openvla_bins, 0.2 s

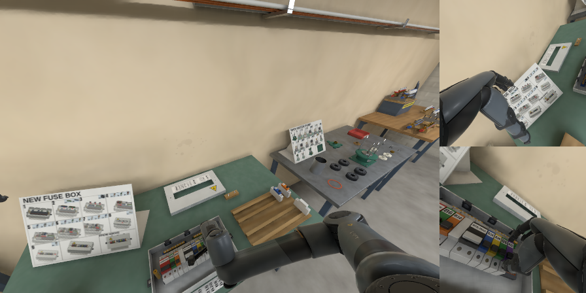R -50 396 619, 0 82 57, -32 -54 78, 25, tips 16 18 124, 26 74 125, 6 44 67, -13 42 59. L -545 157 306, 0 83 56, -1 56 -83, 96, tips 17 13 122, 29 -106 123, 6 -107 125, -18 -107 121. Base. Head -14 34. Camera 1604, 0 -83 -56

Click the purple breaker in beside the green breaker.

128 127 128 128 128 128 62 128 123 128 128 135 129 128 128 128 128 128 127 128 128 128 128 128 128 255 128 128 128 128 128 128 128 128 128 128 128 128 128 128 128 128 128
